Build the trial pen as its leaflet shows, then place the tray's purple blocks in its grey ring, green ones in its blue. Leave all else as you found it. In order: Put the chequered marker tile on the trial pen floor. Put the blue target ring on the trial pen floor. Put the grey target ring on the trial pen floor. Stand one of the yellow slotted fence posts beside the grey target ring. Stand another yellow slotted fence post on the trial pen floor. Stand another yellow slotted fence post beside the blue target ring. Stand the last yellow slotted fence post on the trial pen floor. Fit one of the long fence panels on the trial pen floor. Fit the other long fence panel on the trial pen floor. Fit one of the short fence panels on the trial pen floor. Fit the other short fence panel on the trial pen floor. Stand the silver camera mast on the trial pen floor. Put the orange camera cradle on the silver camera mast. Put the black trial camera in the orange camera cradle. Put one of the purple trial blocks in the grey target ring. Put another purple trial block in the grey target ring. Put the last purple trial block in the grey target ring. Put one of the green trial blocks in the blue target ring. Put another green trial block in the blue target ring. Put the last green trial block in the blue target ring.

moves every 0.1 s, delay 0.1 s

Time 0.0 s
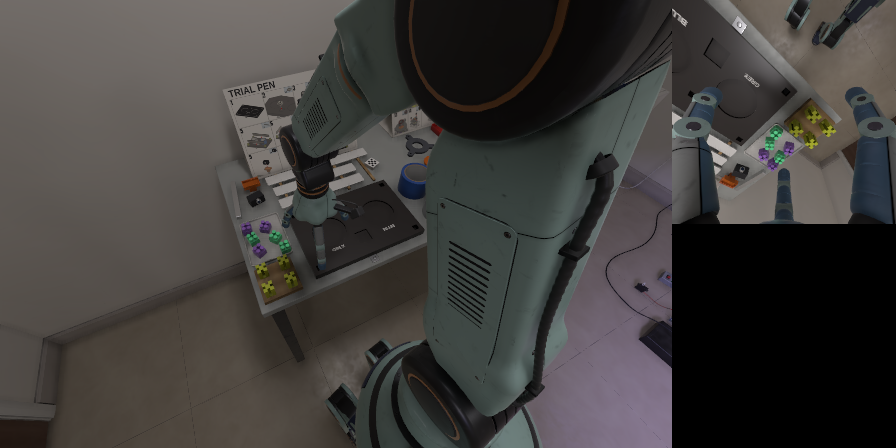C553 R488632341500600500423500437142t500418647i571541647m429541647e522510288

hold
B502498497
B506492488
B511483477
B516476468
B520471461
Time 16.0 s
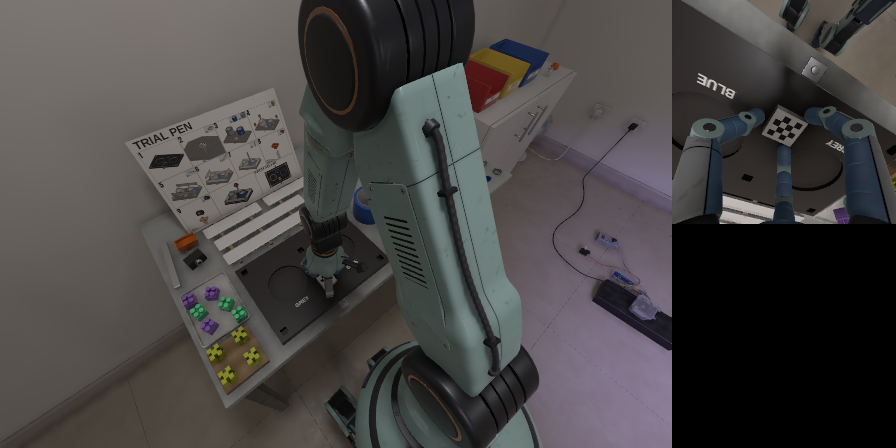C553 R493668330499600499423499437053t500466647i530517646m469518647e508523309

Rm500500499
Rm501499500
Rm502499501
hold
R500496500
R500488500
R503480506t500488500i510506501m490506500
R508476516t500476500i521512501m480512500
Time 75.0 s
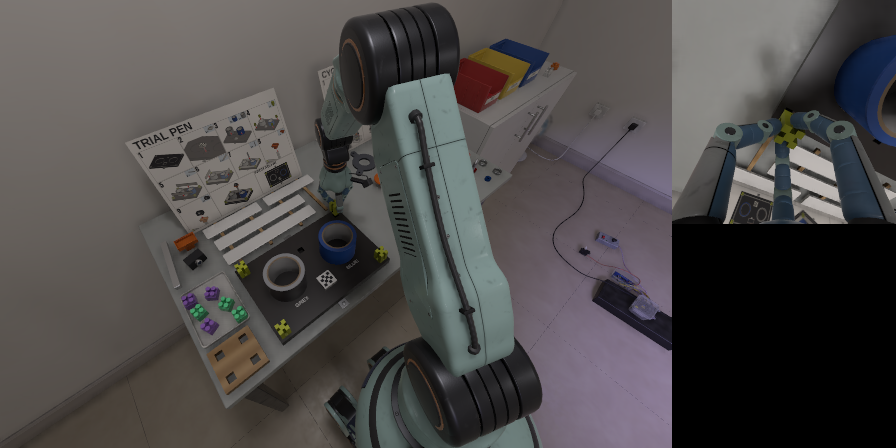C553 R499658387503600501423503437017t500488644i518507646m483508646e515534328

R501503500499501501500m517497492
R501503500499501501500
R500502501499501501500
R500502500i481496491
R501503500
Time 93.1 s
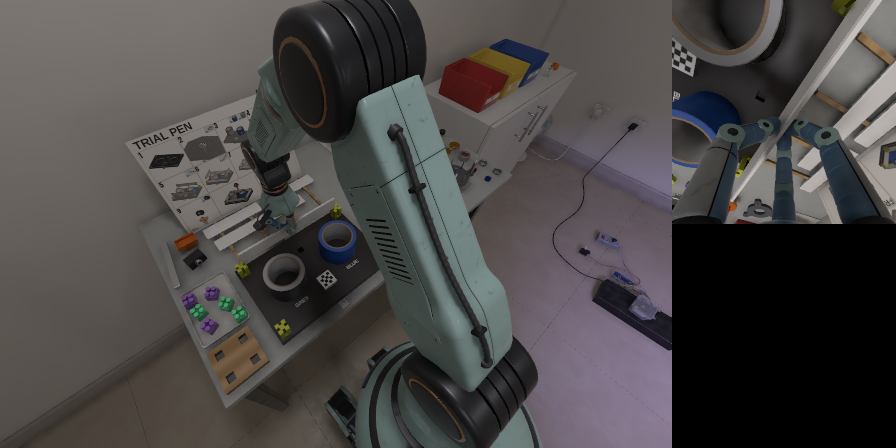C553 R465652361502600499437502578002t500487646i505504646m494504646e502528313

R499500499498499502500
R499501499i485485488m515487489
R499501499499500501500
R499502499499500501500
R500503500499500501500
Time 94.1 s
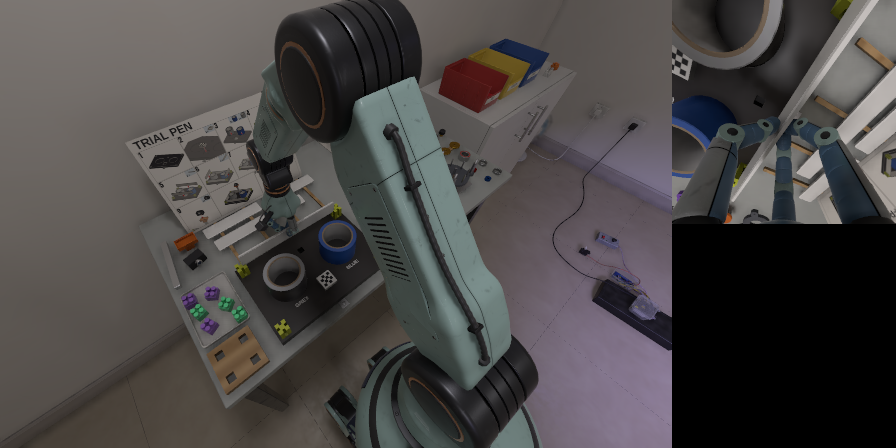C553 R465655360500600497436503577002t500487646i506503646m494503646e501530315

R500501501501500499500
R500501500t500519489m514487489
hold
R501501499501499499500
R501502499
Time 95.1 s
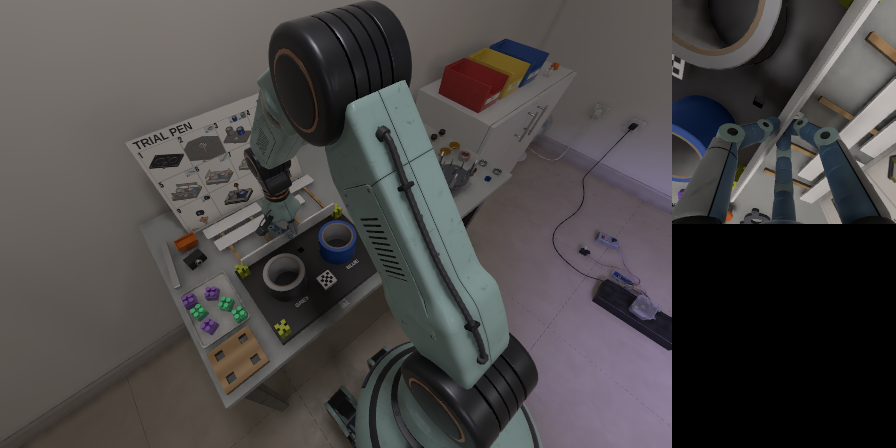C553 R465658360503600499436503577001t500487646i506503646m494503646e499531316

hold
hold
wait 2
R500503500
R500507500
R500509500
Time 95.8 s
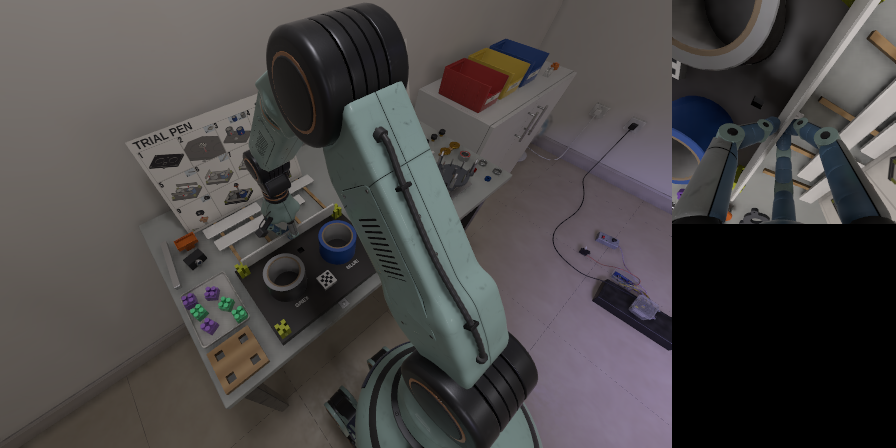C553 R465659360503600499436503577002t500487646i506503646m494503646e499532316

R500508500
R500505499i487485489m512487490
Rt500515492i489490492m510491493
R500500500t500505498i497496498m503497498
Rt500499500i501500500m499500500
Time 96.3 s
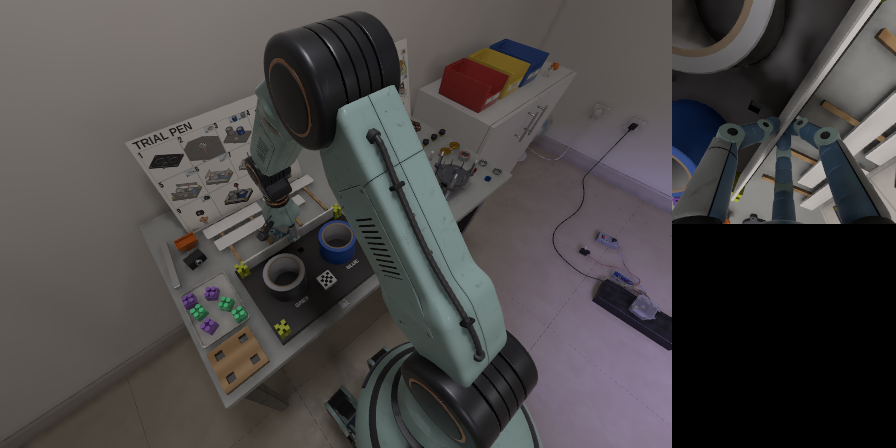C553 R465662360503600499436503577003t500486647i506504647m493504646e498533317

Rt500497500i503501500m497501500
Rt500495500i504502500m496502500
Rt500494500i510505500m491505500
Rt500495500i511505500m491505500
Rt500501500i506503500m495503500
hold
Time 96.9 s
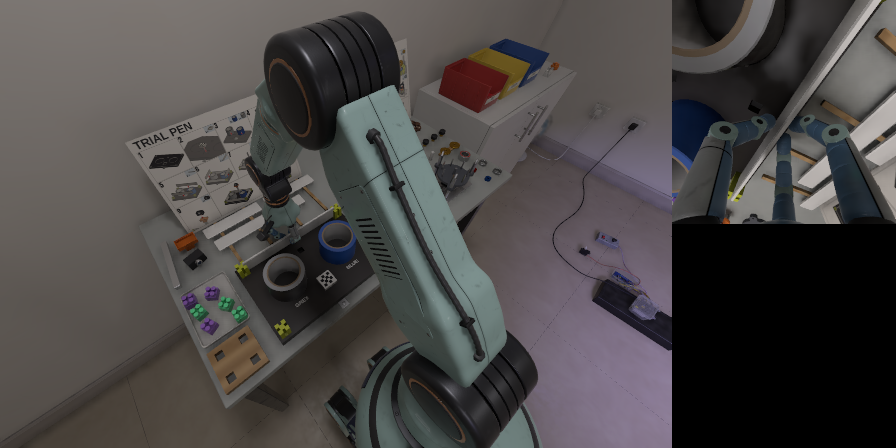C553 R465662360503600499436503577021t500479647i515509646m485509646e498534317

hold
R500493500t500488500i511507500m489507500
R500485500t500476500i520512500m479512500
R499478502m481511500
R497476506
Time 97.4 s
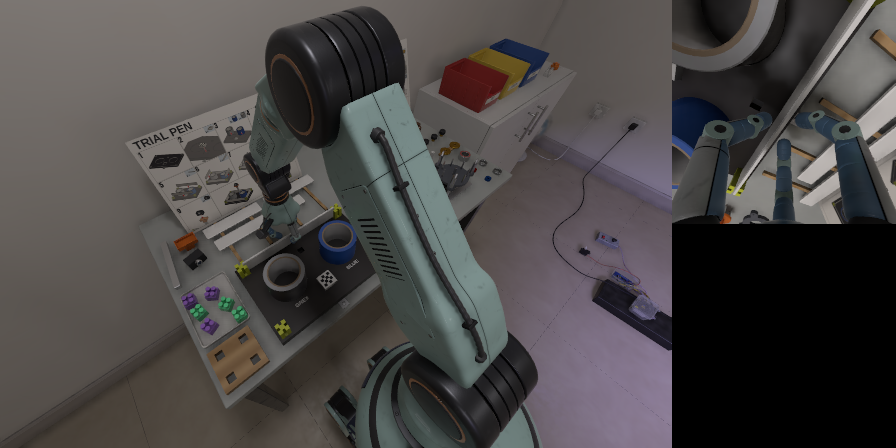C553 R465658360503600499436503577050t500466647i528516647m472516647e500531315

R491483515500500501500
R484494524
R479504533500501501500
R475509538
R474511539501500501500
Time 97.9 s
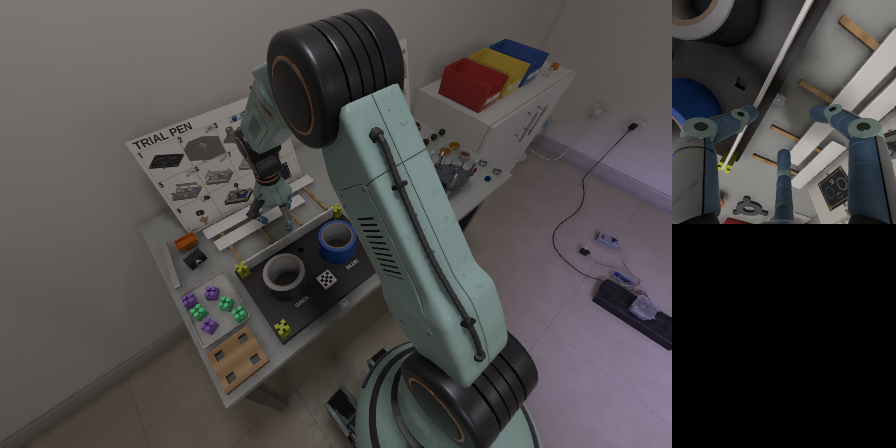C553 R457653373502600499437502577068t500458647i536521647m464521646e496538321

R475512538501500502500
R480515531
R486519522501501501500
R492518512
R497514505
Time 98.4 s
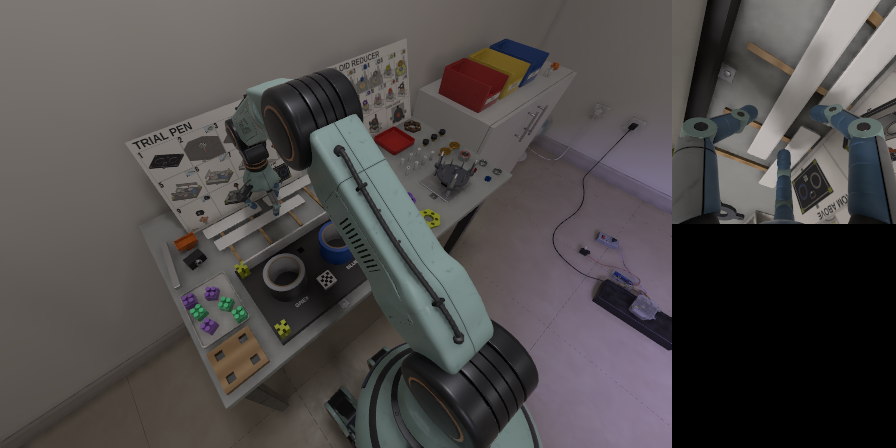C553 R447661389500600499437501578068t500458647i536521647m464521646e490554330

R499508501
hold
hold
hold
hold
R499509500
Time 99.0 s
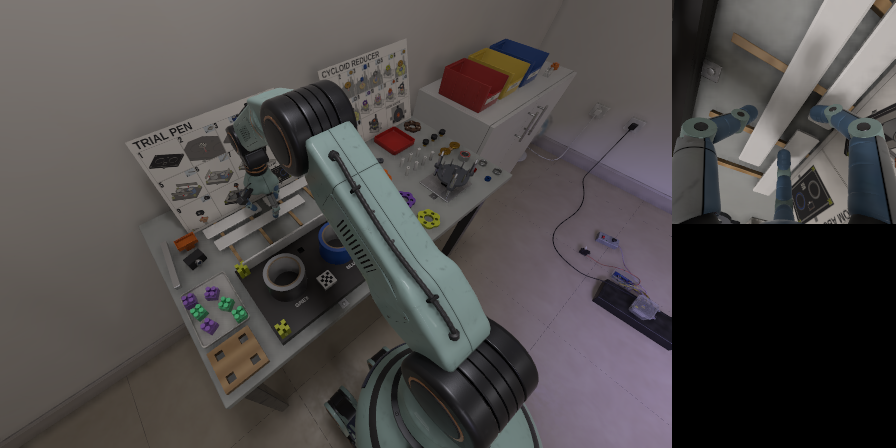C553 R446664390500600500437500578068t500458647i536521647m464521646e490555331

R498518500500499501500
R499521500
R500518500
R500510499
hold
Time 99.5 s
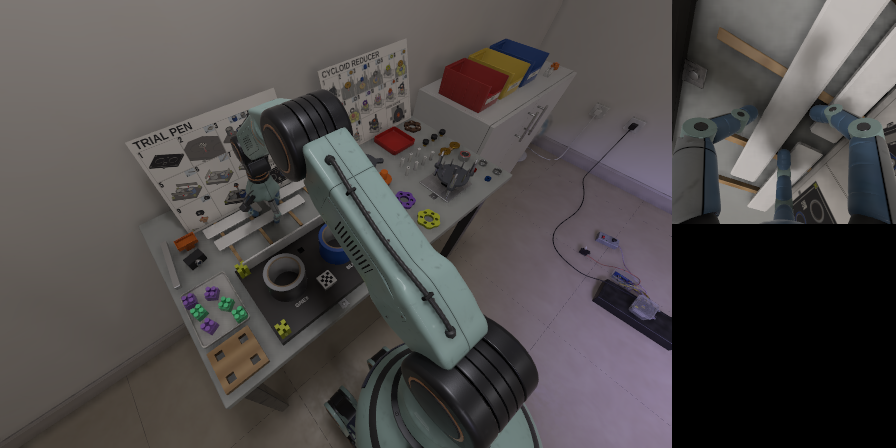C553 R445672389499600500437500577068t500458647i536521647m464521646e488560333

R500500500
hold
Rt500512500i490494500m510494500
hold
Rt500513500i490494500m510494500
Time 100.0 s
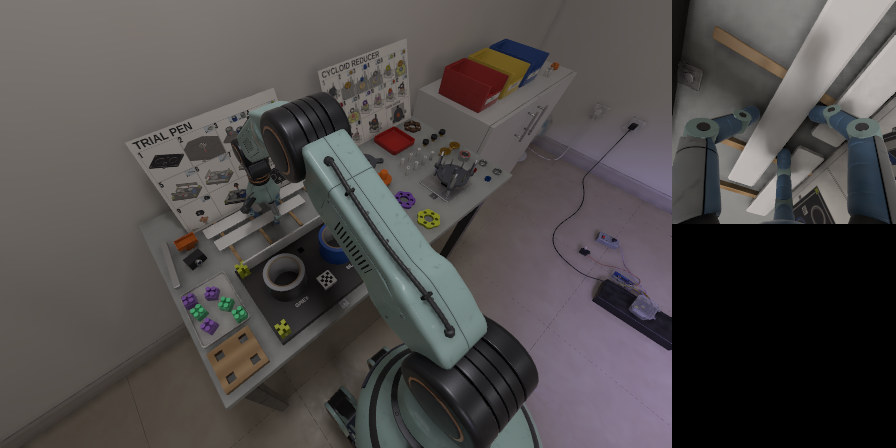C553 R445672389499600500437499577056t500464647i531519647m469518647e488560333

Rt500503498i499498499m501499499
Rt500506497i496495498m504496498
Rt500510496i491492496m508492496
Rt500511497i490492496m509492496
Ri491492497m508492497
Ri495493498m506493498
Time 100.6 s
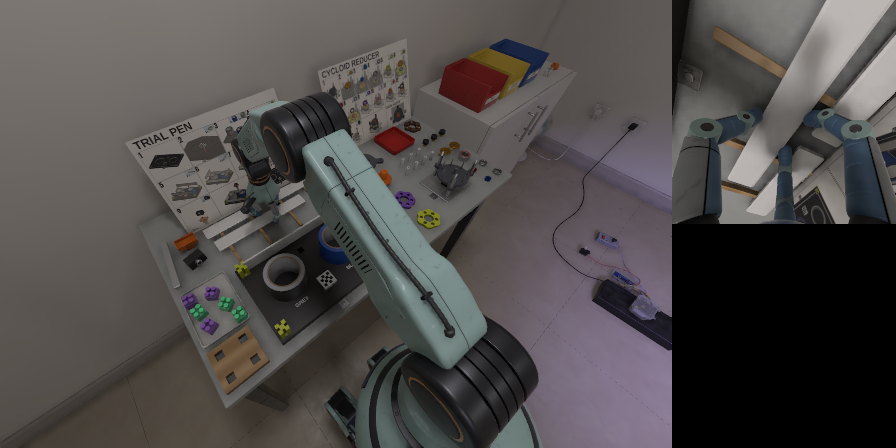C553 R445672389499600500437499577049t500464647i525518645m474518645e488560333

Ri497492499m503493499
hold
R500496500i497491498m503492498
R500488500
R503479497
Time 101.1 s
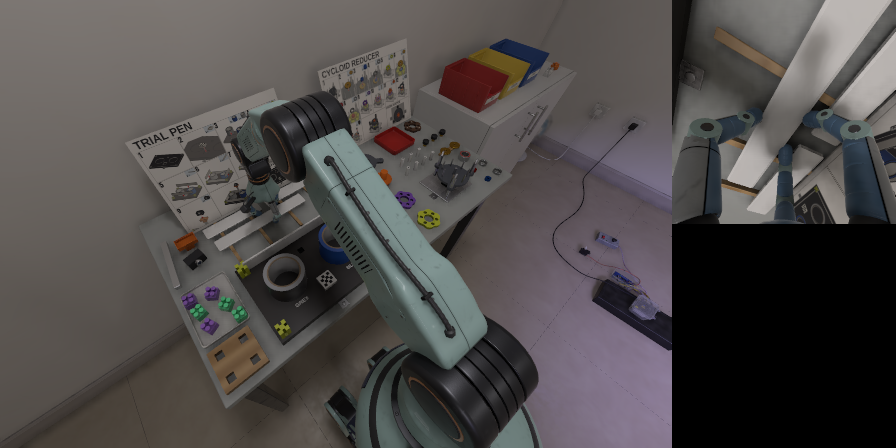C553 R445670389499600500437499577050t500464647i526517646m474517645e489559332

R509471490i498492498m502492499
R518470481
R526475472499500499500
R531479466m501491499
R533481464
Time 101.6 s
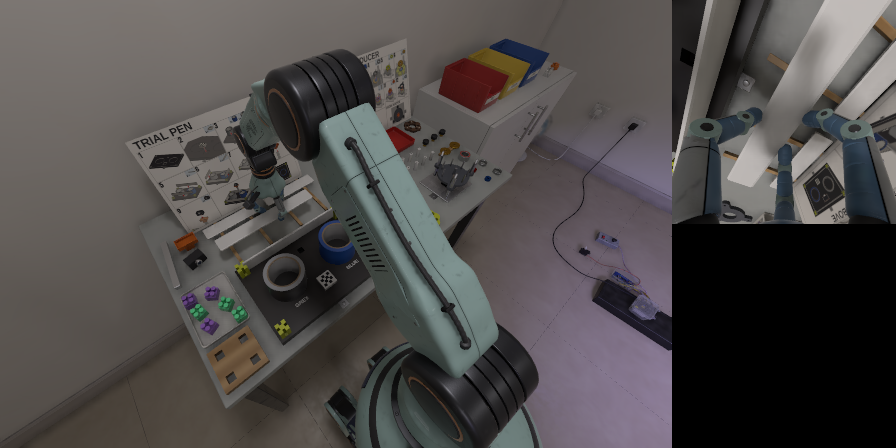C553 R456657378499600500437500577050t500464647i526517646m473517646e496540323

R534482464i499492499
R534481464498500499500
R532482465
R529484468
R524492473
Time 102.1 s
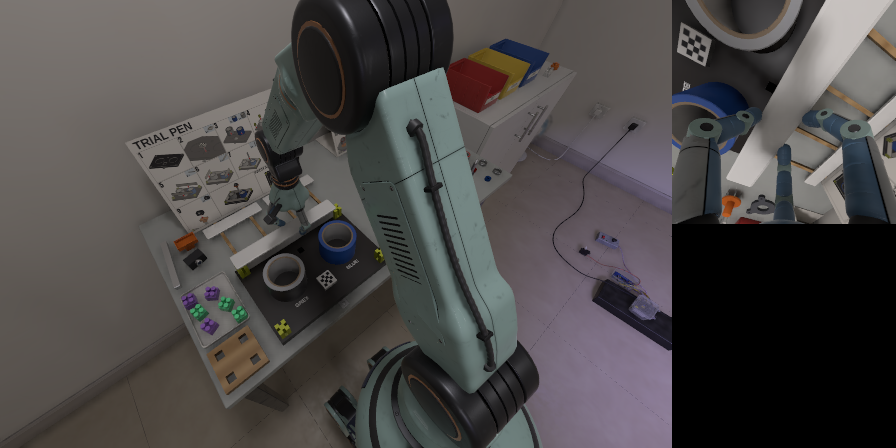C553 R474647359500600499436500577050t500463647i526517646m473516646e508523309

R518503480
R511512488498500499500
R504514495
R501511499
R500505500
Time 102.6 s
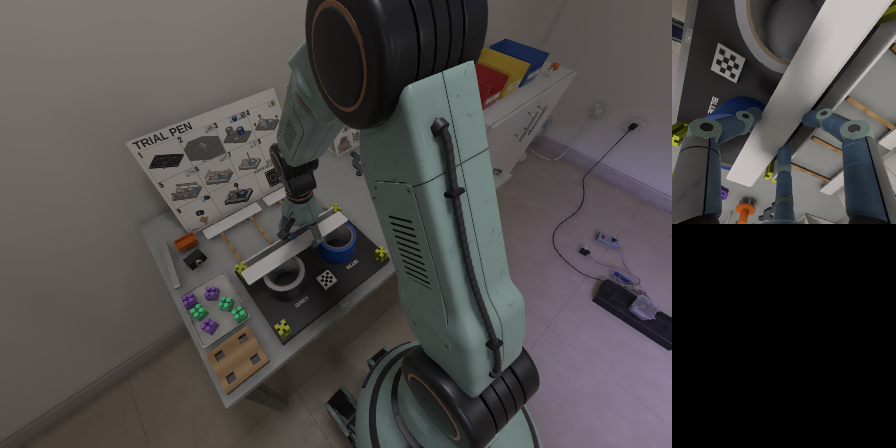C553 R479652353500600498437502577050t500463647i526517646m473516646e509522309

R500501500
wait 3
Rt500506498i500496499m501496499
Rt500499500i499500500m501500500
Rt500498500i502501500m498501500
Rt500497500i504502500m496502500
Rt500494499i509504500m491504500
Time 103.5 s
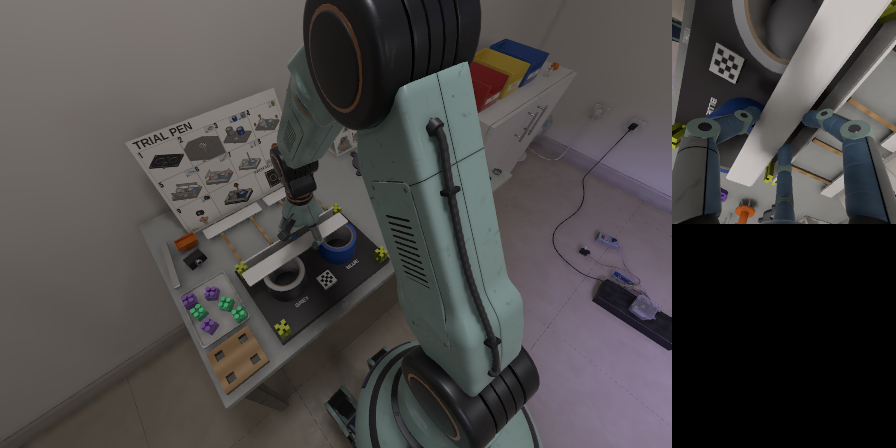C553 R479652353500600498437502577053t500461647i527517646m472517646e509522309

Ri509504500
Rt500499500m494503501
Ri503501500
R499502500498500498500
R498504499495500494500
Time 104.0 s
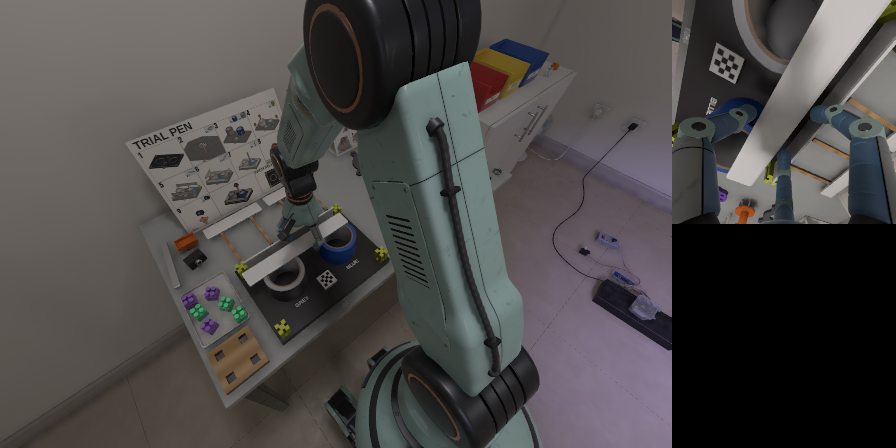C553 R479652353501600497437503577068t500457647i536521646m464521647e508523310

R495504498491501491500i500500501
R493503497488501490500
R492503495487500490500
R492503494487500490500
R492503494487500489500t500503499i496497499m504498499
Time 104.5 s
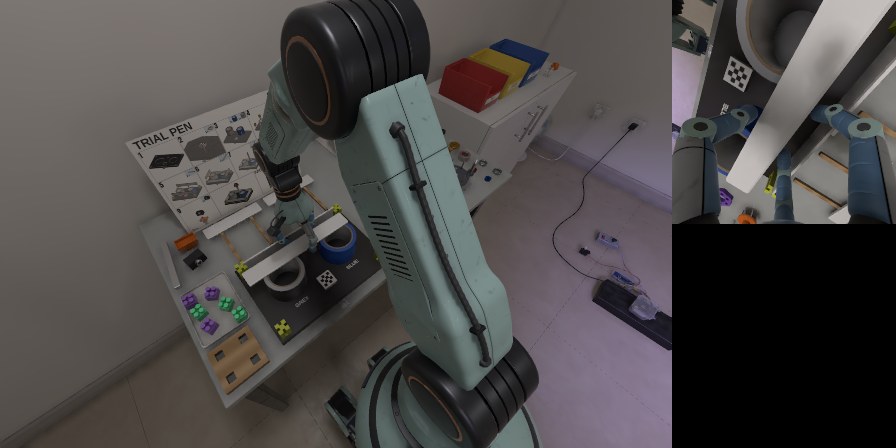C553 R476653350517596478439528574068t500458647i536521647m463521647e500532317

R492502494487500489500t500507499i492495498m508495498
R494503495488500490500t500502500i497498500m503498500
R496503496488500490500t500508499i491495498m509495498
R498503498487500490500t500501500i499499500m501499500
R499503499487500490500t500507499i492495498m508495498
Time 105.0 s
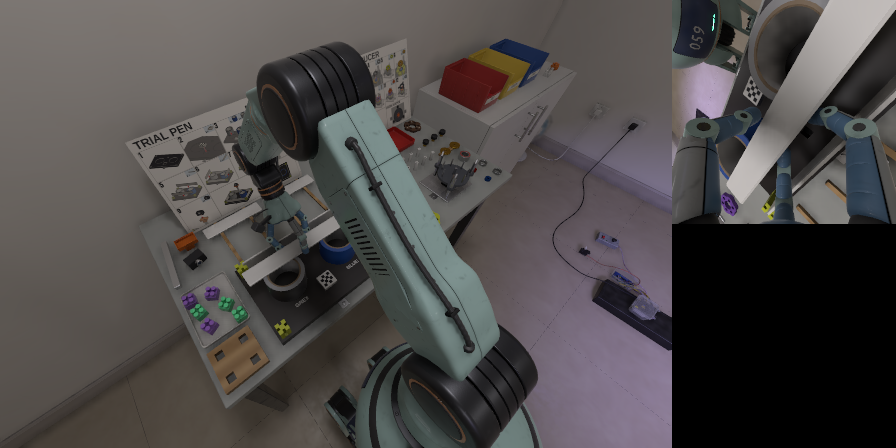C553 R474654347534585459447553566056t500463646i530518646m469518646e493543323

R501502499487500489500t500500501i500500501m500500501
R501502499487500489500t500506499i493496499m507496499
R501500499490500492500t500503501i499499502m501499502
R500498500495500496500t500504500i498499501m502499501
R500495500t500503501i498499501m502499501
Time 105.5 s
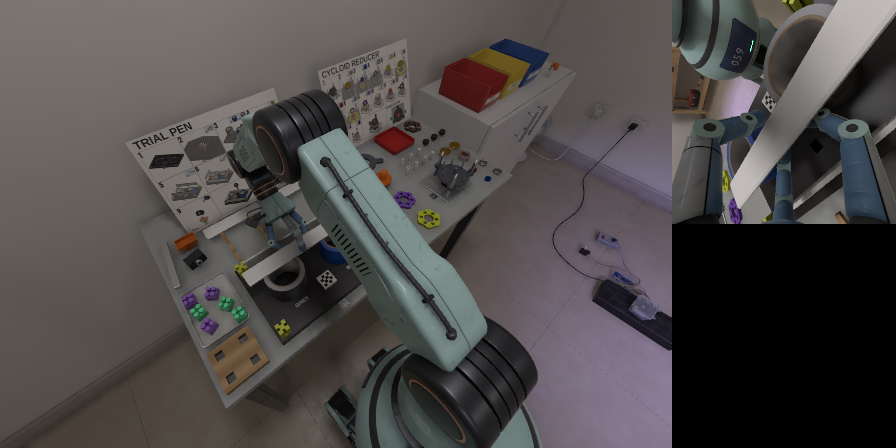C553 R474654346547566442458575551041t500470646i524514645m476514645e487559331

R501494499t500504500i496498500m504498500
R501494499t500504500
R500495499t500505500i496498500m504498500
R500495499t500504500i496498500m504498500
R501495499t500504500i496498500m504498500
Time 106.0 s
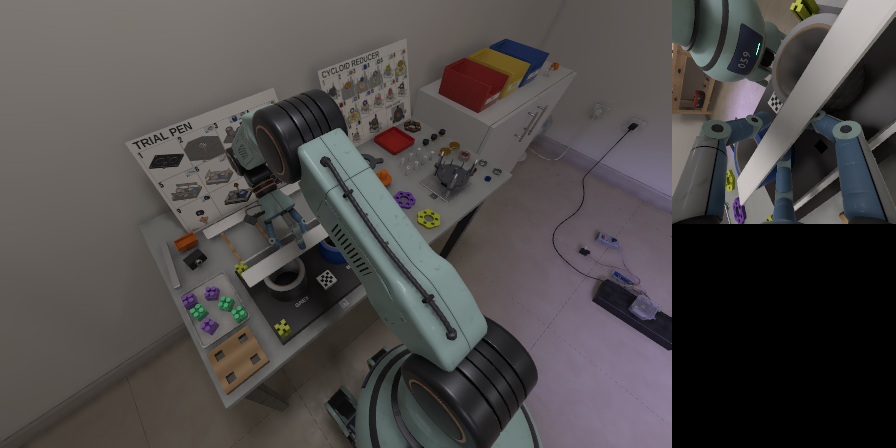C553 R474651346548565441459576550031t500476646i520512646m479512646e487558330

R502496499t500504500i496497500m504497500
R502496498t500504500i496497500m504497500
Rt500504500i496497500m504497500
Rt500504500i495497500m504497500
Rt500504500i495497500m504497500
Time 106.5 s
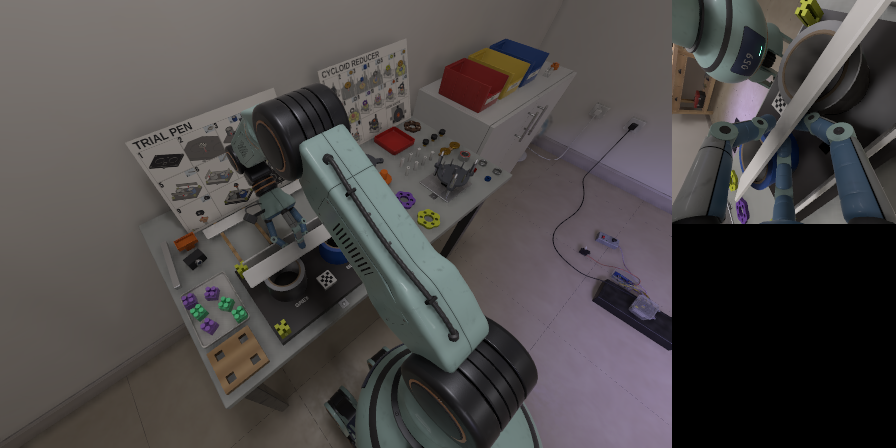C553 R475649345548565441459576550019t500482646i515509647m485509647e488556329

R500499500t500504500i495497500m505497500
Rt500504501i495497500m505497500
Rt500504500i495497499m505497499
Rt500499500i494496499m505497499
Rt500499499i494496499m506497499
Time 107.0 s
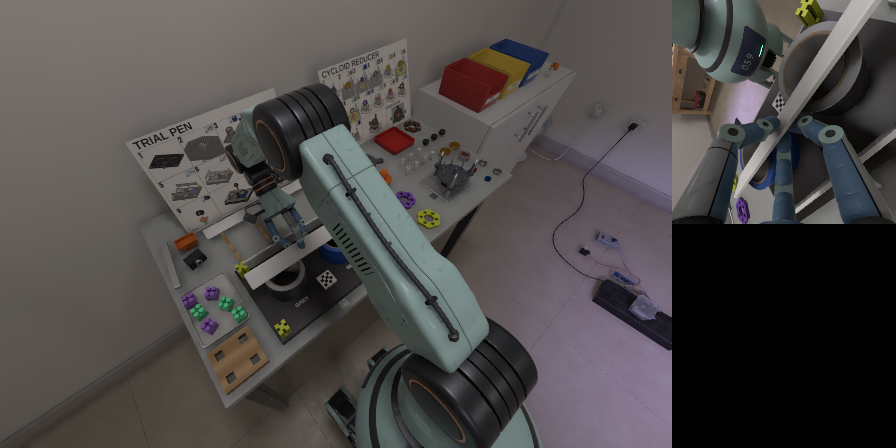C553 R475649345548565441459576550008t500487647i509506647m490506647e488556329

hold
Rt500505498i496497497m503498498
Rt500511496i489493492m510494493
Rt500517492i482489486m517490487
Rt500517491i480488485m519489486
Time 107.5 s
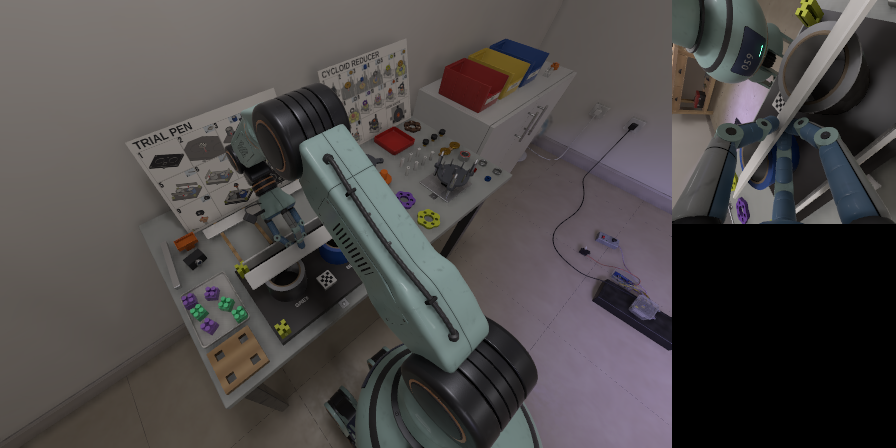C553 R475649345548565441459576550003t500486647i506504647m493504646e488556329

hold
hold
R500493500
R501486500
R503483498502500502500
R506484494504500504500
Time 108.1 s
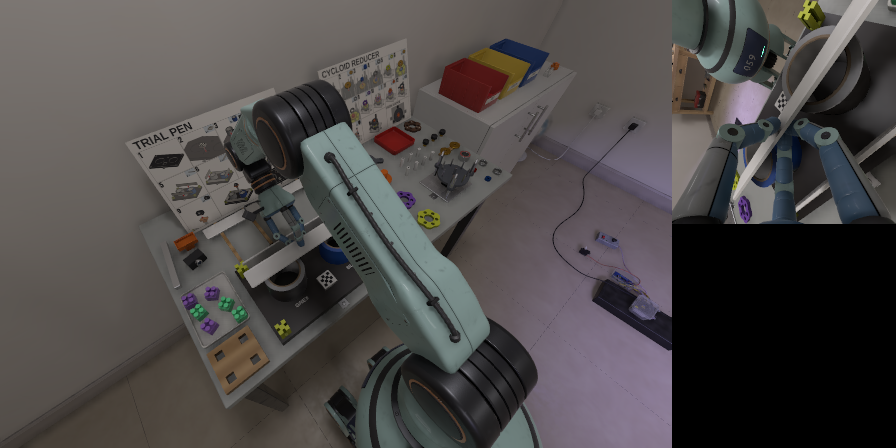C553 R475645345548565441459576551001t500487646i505504646m494504646e489552328

R510489490508500506500
R513496487511500508500
R516499485512500510500
R517500484513500511500
R517500483514500511500
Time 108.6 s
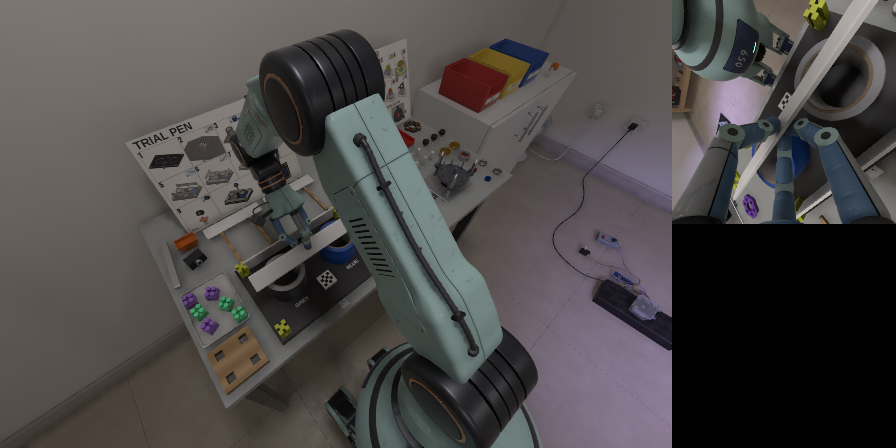C553 R482643339537581454449559563001t500487646i505504646m494504646e499532316

R517500482514500511500
R518500482514500511500
R518500483514500511500
R518500483513500511500
R517500482513499511500
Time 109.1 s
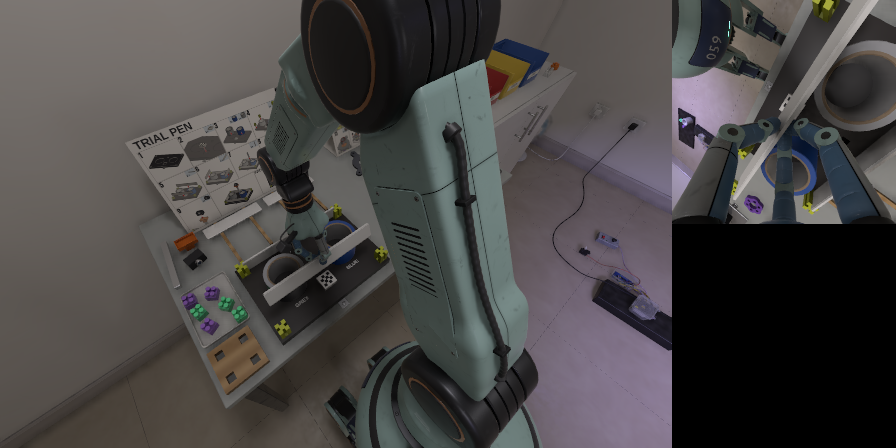C553 R491644330518596478440529575001t500487646i505504646m494504646e513515299

R516501484512499510500
R514503486511500508500
R510509490508500506500
R507515493506500504500
R504517497503500503500
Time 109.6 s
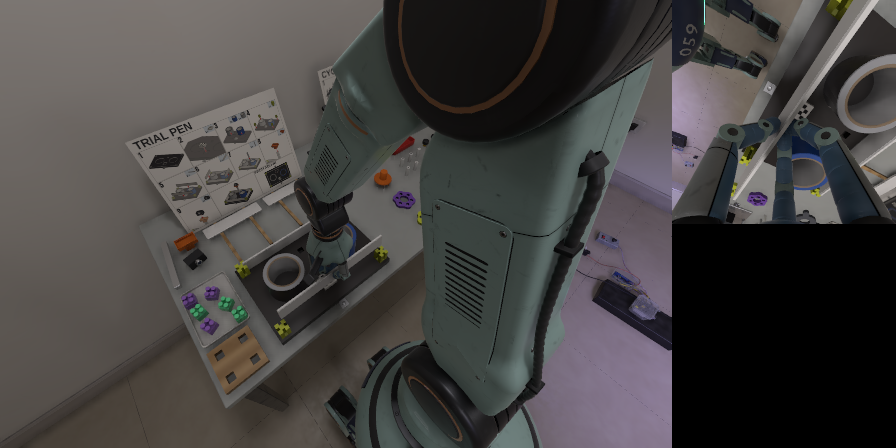C553 R498646324504600496437505577001t500487646i505504646m494504646e521510289

R501514498501500501500
R500508499
hold
R500500500
hold
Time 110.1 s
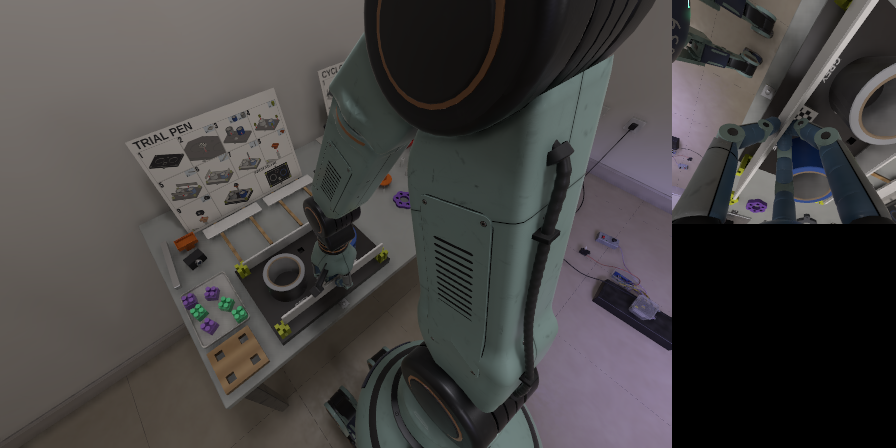C553 R499652323502600499437501578001t500487646i505504646m494504646e519511292

hold
R500500500500500502500
R499500500499500503500
R499500500499500503500
hold
R500502500499500501500
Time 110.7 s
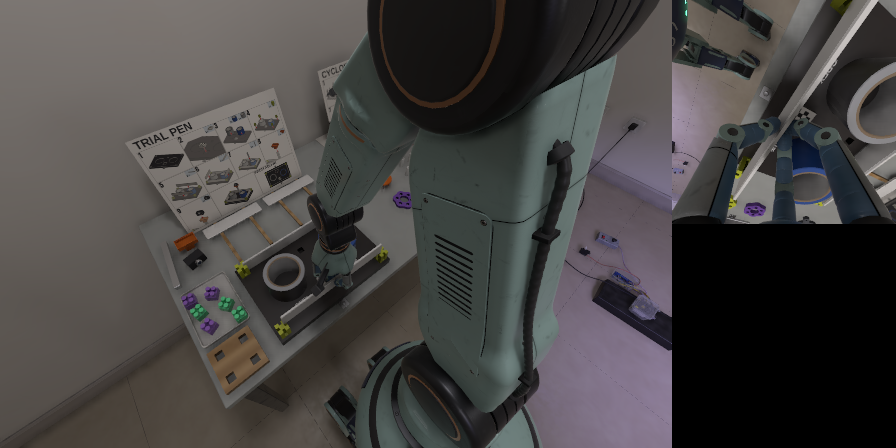C553 R498652323498600499437500578001t500487646i505504646m494504646e519511292

R500504500499500501500
R500504500
R501504500
R502504501
R502503502501500499500
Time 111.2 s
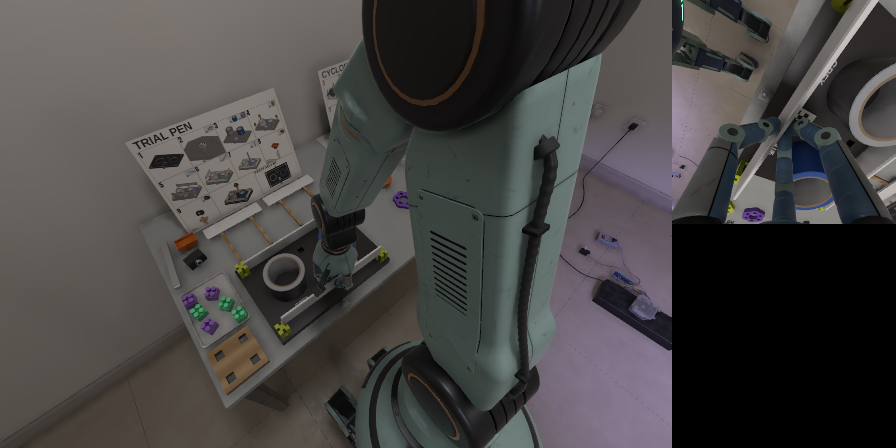C553 R498654323497600498437500578001t500487646i505504646m494504646e518512295

R501502502
R500502501501500499500
hold
R500501499
hold
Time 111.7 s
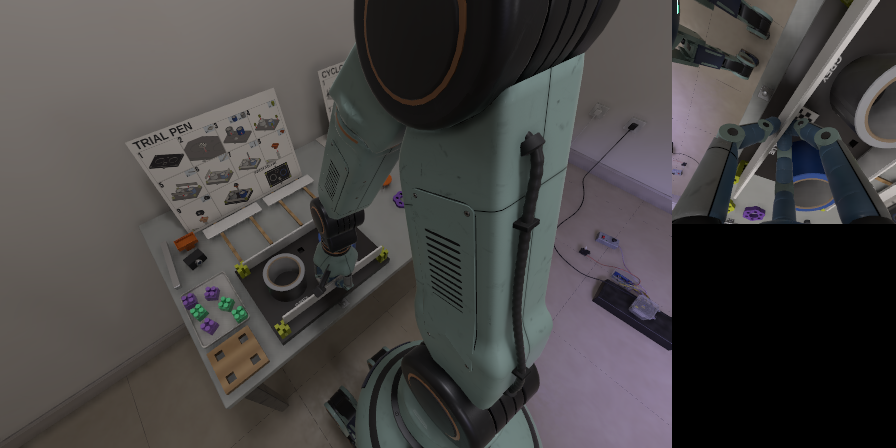C553 R499655323498600499437500578001t500487646i505504646m494504646e518513295

R501501499501499499500
R500503499
R499506500
R499506500500501499500
R499505500
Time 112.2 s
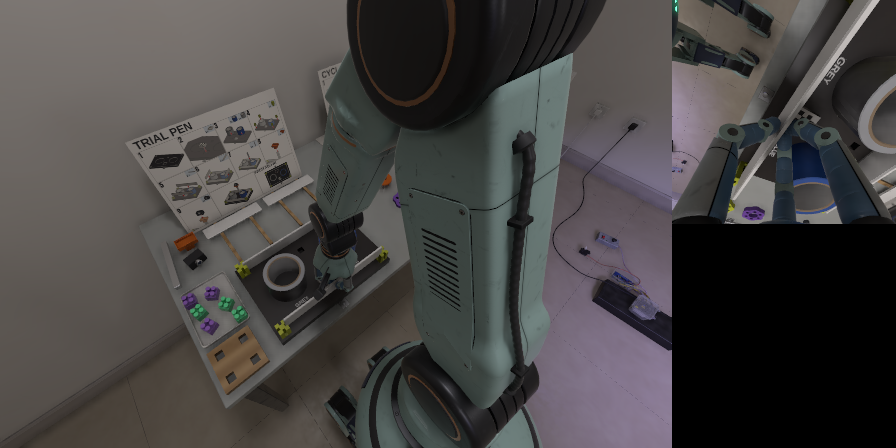C553 R499657323500600500436500577001t500487646i505504646m494504646e516514297

R499503500
hold
hold
hold
hold
R500504500
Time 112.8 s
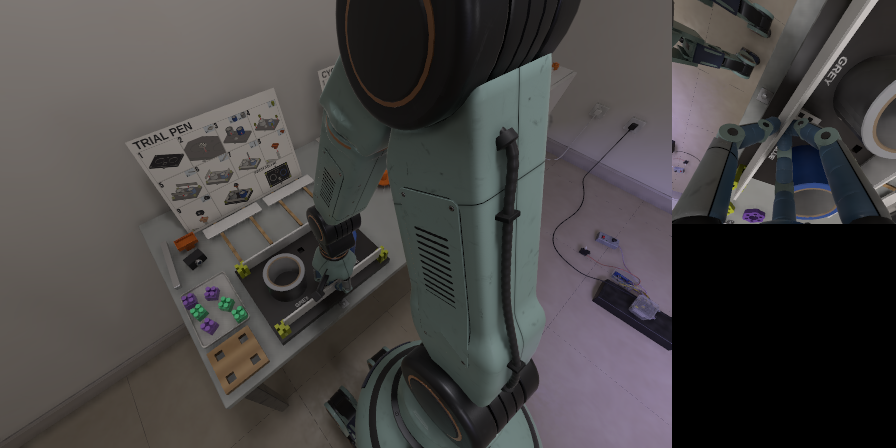C553 R498658323500600500437500578001t500487646i505504646m494504646e515514298

R500508500
R500509500
R500508500
R500504500501500500500
R500501499t500512494i485491490m514491491
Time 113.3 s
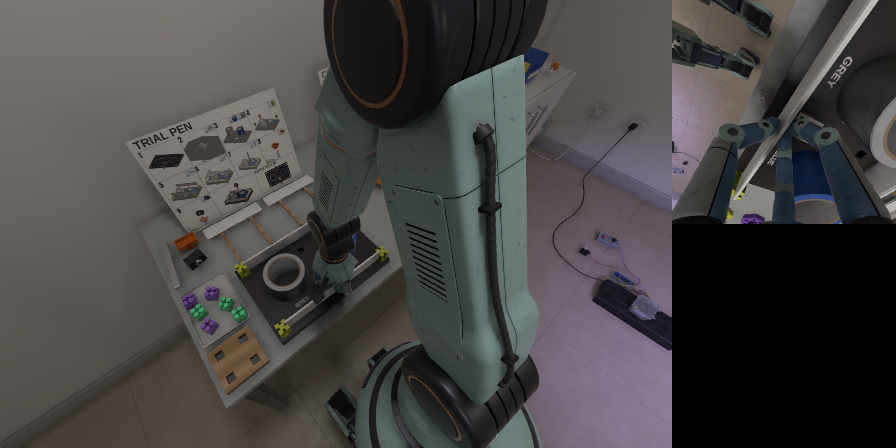C553 R499662323500600500437500578001t500487646i505504646m494504646e513517301

Rt500504498i495497497m505497497
R500501500t500499500i501500500m499501500
Rt500497500i503501500m497502500
Rt500495500i504502500m496502500
Rt500493500i509504500m493503500
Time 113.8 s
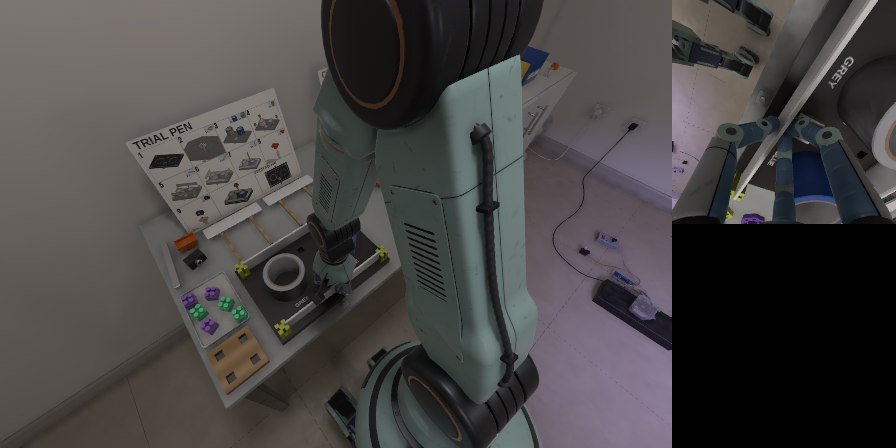C553 R499662323500600501437500578007t500485647i507505646m492506646e513517301

Rt500495500i509504500
Rt500501500i506503500m495502501
hold
hold
R500491500t500488500i511506500m488507500
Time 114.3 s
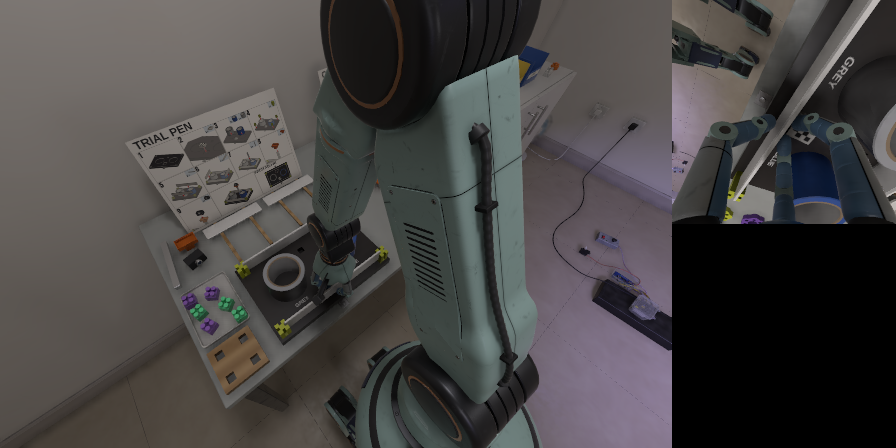C553 R499662323500600501437500578019t500482646i515509646m485508647e513517301

R500482501t500478500i519511500m480512500
R498474506
R494470515
R488474529
R482480541500500501500
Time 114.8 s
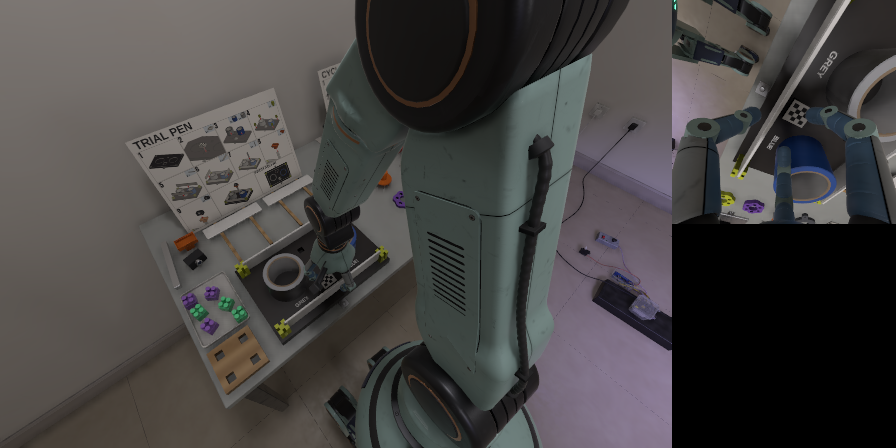C553 R496650328500600501437499578062t500461647i534519646m466520647e519512293

R479485548
R479487549501500501500
R479489549
R479491549
R478494551502500501500
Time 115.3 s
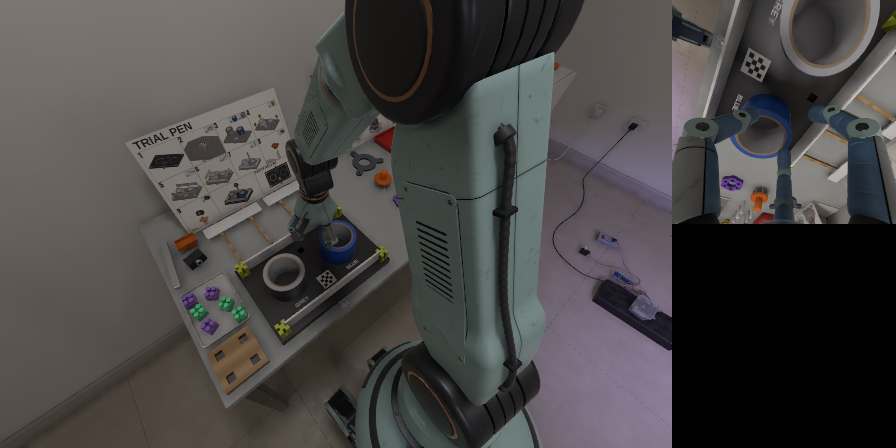C553 R485642354499600501437498578064t500460647i534520646m465520647e514517304

R478497551
R478500550
R478504550502500501500
R478509550
R479512549502500501500
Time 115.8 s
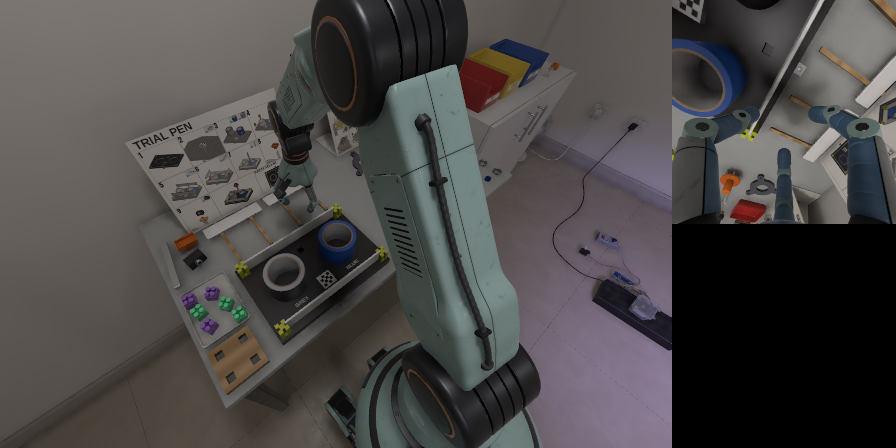C553 R473642381497600503437496577064t500460646i534520646m465520647e507531320

R479516548
R480520547502500502500
R480523546
R481524544
R484527537
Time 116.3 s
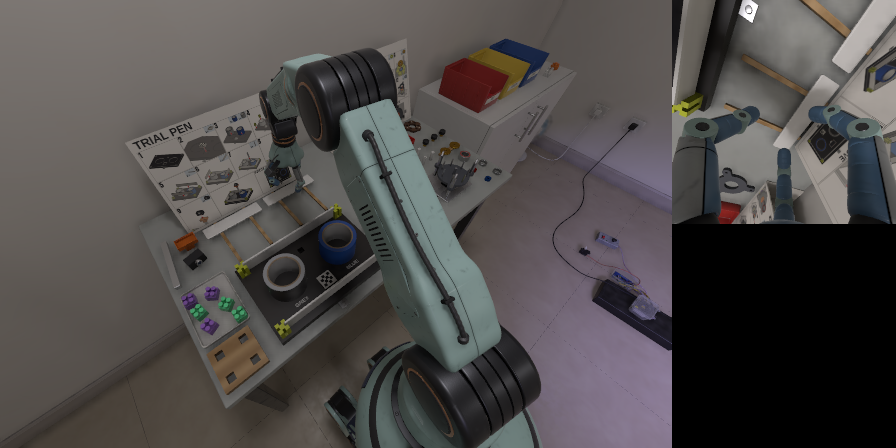C553 R461652407496600504437495577064t500460646i534520646m465520647e500555337

R488528527502500501500
R493523515
R497517506
R499510502
hold
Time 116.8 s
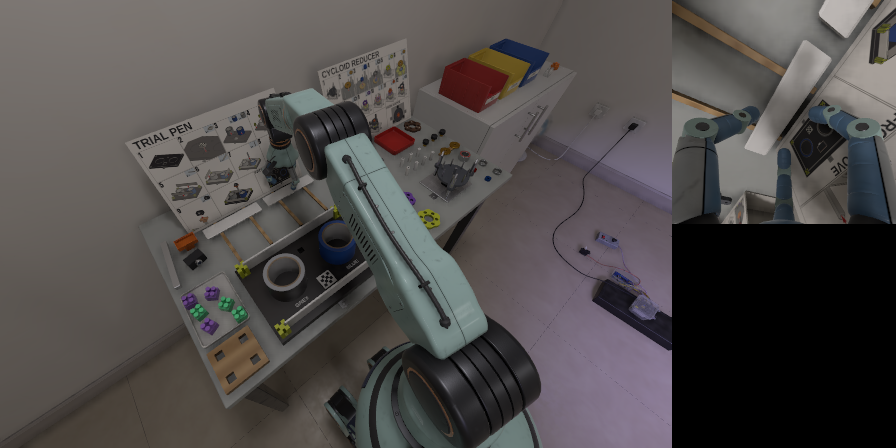C553 R457663417495600505437493577064t500460646i534520646m465520647e497570343

hold
hold
hold
R499509501
R498518502
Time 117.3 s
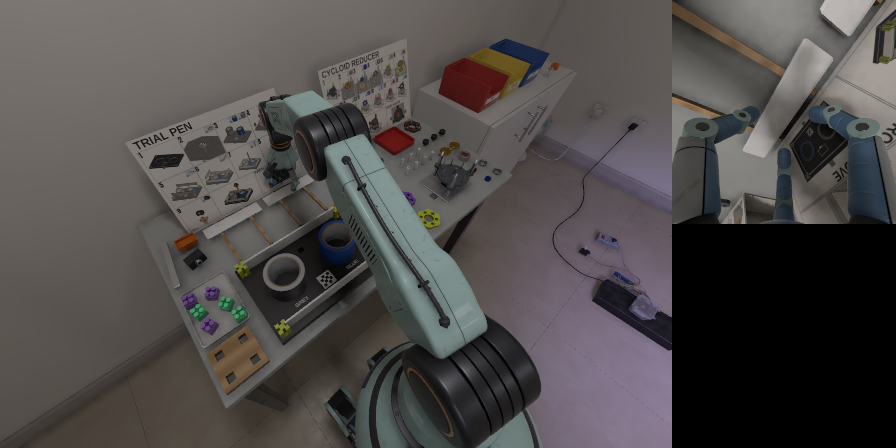C553 R457665418495600505437493577064t500460646i534520646m465520647e497571343

R498521501
R499518500
R500510500
R500503500
hold
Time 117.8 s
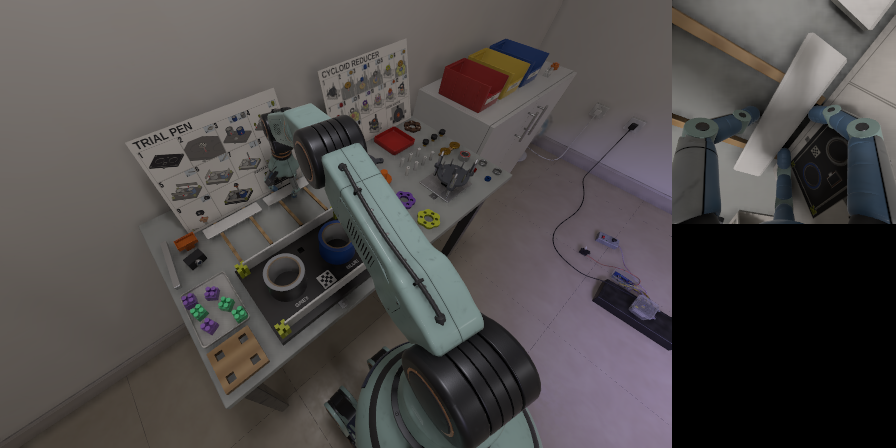C553 R456672418495600505437493577064t500460646i534520646m465520647e496576344

Rt500512500i490494500m510494500
hold
Rt500509500i490494500m511494500
Rt500503499i499497499m502497499
Rt500507497i496494497m504494497
Rt500511496i493492496m506492496
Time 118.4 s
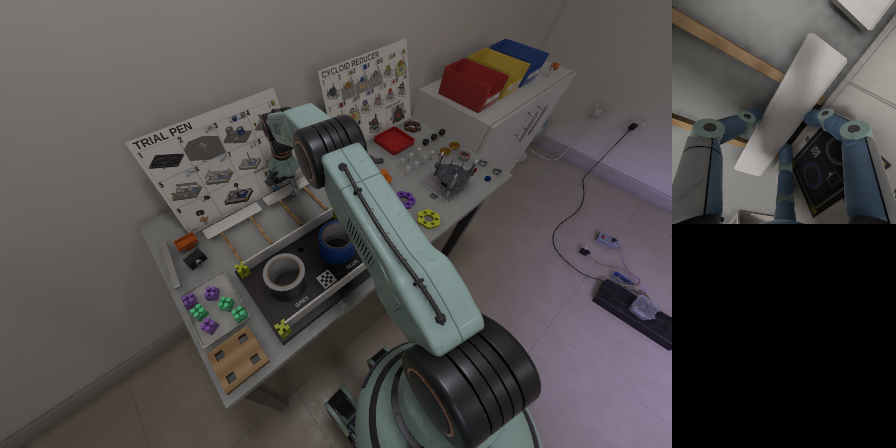C553 R456672418495600505437493577052t500464648i528519647m473519648e496576344

hold
Rt500510497i494492498
Ri495492498m505492498
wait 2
R500493500i496492498m504492498
R501484498
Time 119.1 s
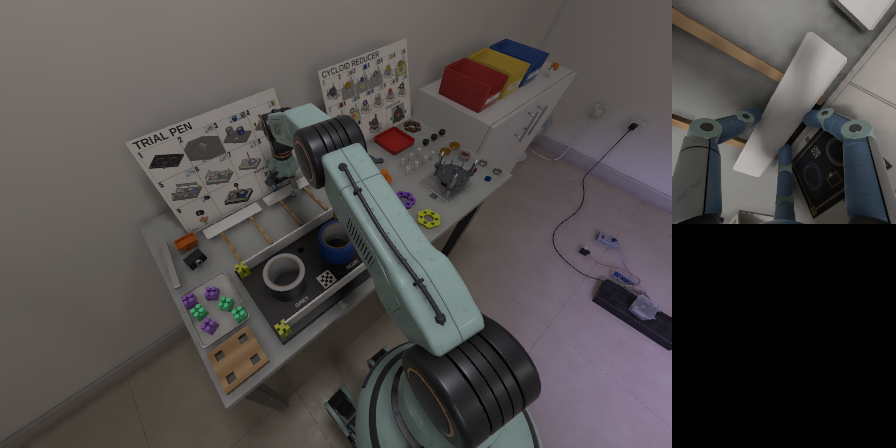C553 R456672418495600505437493577051t500464647i527517646m473517646e496575344

R504476490
R507473479
R510477466i496492498m503492498
R513483457499500499500
R514485453
